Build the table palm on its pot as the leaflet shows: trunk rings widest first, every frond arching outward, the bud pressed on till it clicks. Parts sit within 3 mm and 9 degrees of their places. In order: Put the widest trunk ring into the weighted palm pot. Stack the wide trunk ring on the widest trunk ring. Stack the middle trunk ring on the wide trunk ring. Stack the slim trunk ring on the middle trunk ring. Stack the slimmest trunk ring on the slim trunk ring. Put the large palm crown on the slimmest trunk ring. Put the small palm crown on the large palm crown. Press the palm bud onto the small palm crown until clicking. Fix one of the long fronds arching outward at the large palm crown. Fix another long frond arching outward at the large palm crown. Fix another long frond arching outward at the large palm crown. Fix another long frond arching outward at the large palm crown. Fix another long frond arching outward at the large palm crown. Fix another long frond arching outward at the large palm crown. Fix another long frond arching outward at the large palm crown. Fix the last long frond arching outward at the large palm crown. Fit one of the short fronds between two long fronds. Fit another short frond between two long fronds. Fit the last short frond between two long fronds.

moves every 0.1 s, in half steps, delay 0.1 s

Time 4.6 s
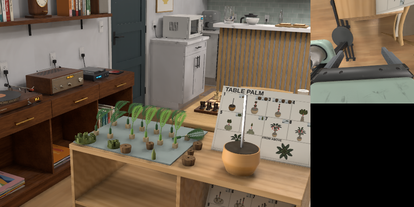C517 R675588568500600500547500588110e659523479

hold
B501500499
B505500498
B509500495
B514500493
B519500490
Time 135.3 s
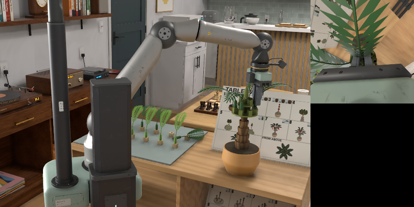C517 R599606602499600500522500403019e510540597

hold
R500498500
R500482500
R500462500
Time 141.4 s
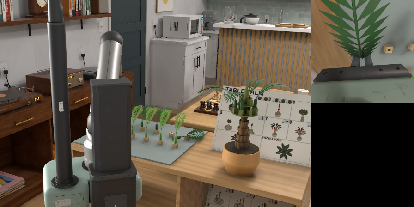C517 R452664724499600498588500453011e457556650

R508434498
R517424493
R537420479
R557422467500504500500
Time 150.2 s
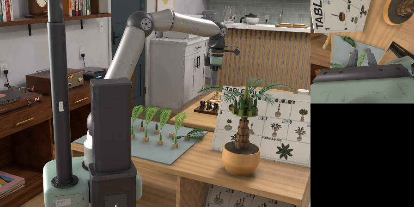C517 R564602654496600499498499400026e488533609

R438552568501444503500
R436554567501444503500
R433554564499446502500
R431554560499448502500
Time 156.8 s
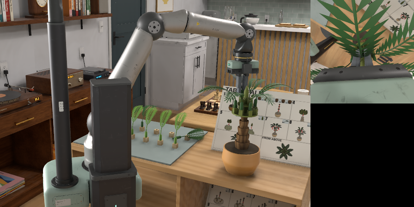C517 R586598610501600495598500522011e498533591

R499508502
R499510502
R500510500
R500510500
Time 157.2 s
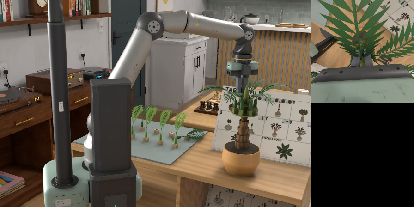C517 R586600610501600495598500522011e498532591

R500510500
R500510500
R500510500
R500512500
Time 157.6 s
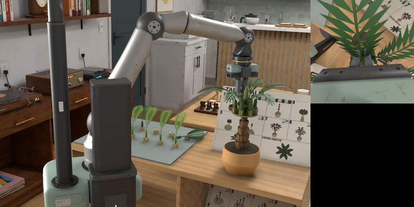C517 R586602610502600495598500522011e498533591

R500512500
R500510500
R500508500
R500506500
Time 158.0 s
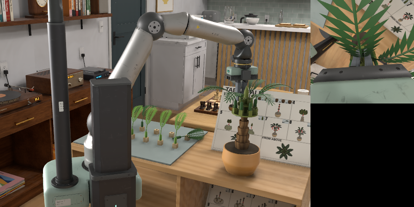C517 R586605610502600495598500522011e499533591

hold
hold
R500500500500500500514
R500500500500500500506
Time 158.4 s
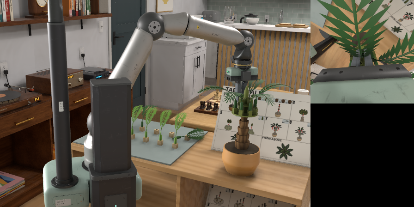C517 R586605610502600495598500522011e499533591

R500498500
R500482500
R498462499
R496444500
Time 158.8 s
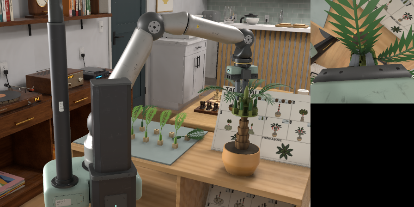C517 R586602610502600495598500522017e498533591

R493432501
R483424518500502500500
R470426543500506500500
R460448569500508500500
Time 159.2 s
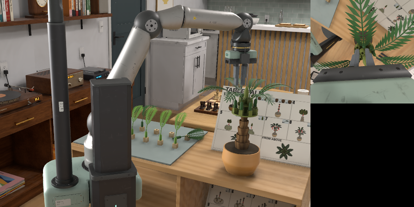C517 R583587613502600495598499521017e496531591

R454474584500510500500
R450498591500510500500
R447512592500512500509
R445522588499514502500
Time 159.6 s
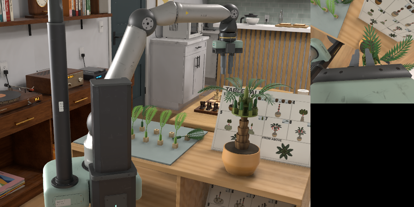C517 R573582632502600495599499513017e491530595

R444530586499514502500
R443534583500514500500e487500516
R441538579500514500500
R438542576500516500500
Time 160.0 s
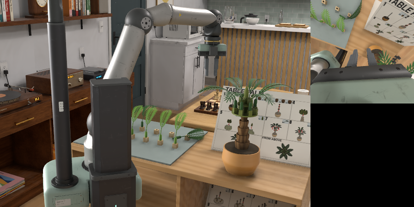C517 R560589651501600494600499502026e488530600

R438546576500516500500
R437548570500516500500
R436550567500516500500
R432552566502516501500
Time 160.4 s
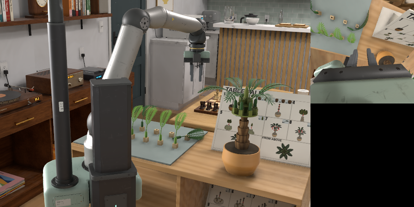C517 R546600667500600493599499489026e485530605

R431554563502518501500
R432554558500518500500
R430556557500516500500
R429558555500516500500
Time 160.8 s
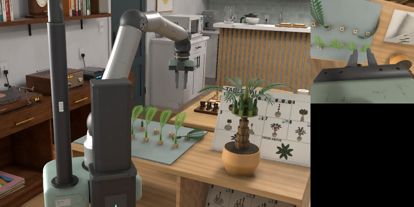C517 R531612681500600494597499476026e482532611

R427560549499514502500
R427560547499514502500
R426562544500514500500
R425564541502514501500
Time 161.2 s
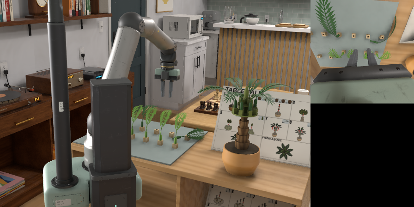C517 R515625692498600493594499465026e480534619

R424566538502512501500
R426568535500512500500
R428570531500510500500
R435572526502508501500e493522537
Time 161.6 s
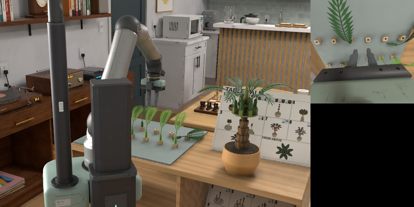C517 R498640700498600493590499456026e476538627

R445572522502506501500e498524538
R466562516
R486548508
R499528502500500500500
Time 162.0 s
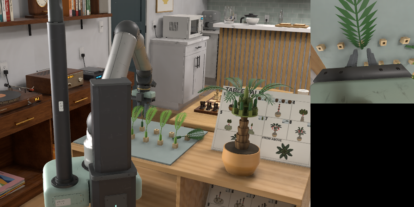C517 R489655704497600493588500453026e475543635

hold
R500500500
hold
hold
R500512500
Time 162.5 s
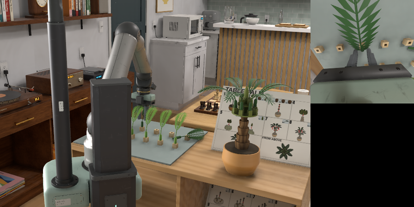C517 R488657704497600494588500453026e475545637

R500526500
R500532500
R500528500
R500518500502500501500
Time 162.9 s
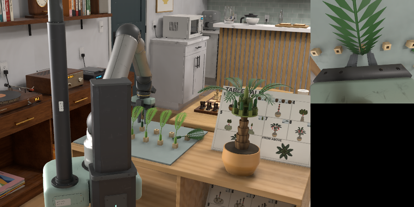C517 R488663704497600493588499453026e476547639

R500508500502500501474
hold
hold
hold
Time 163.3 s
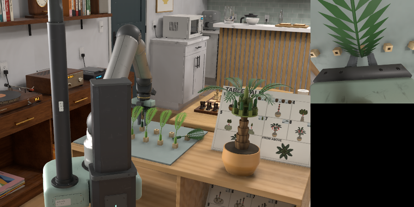C517 R488664704497600494588500453023e476548640

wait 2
R500498500
R500482500
R500464500
R504446500500496500500
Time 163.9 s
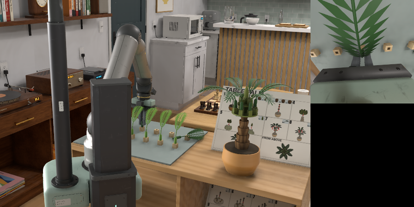C517 R488663704497600494588500453011e476547639

R510434499500490500500
R530426487500478500500
R555424475500464500500
R571428466500454500500
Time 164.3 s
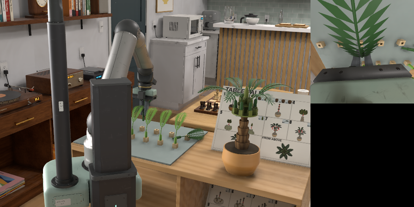C517 R492649703497600494592500461011e476542632

R574434461500448500500
R575440454500446500500
R573446451500444500500
R570450447500442500500
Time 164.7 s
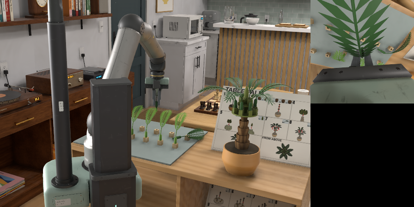C517 R508634695500600494600500499011e480536621

R568450446500442500500
R566452442501442498500
R564454437501442498500
R564452433500442500500
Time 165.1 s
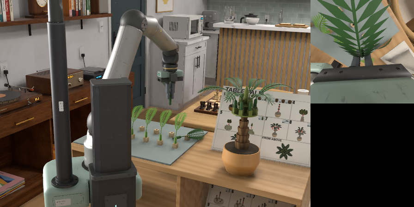C517 R523623682502600495591500542011e482531610

R564454428500446500500
R562456424500452500500
R558456422498458499500
R558458422498470499500
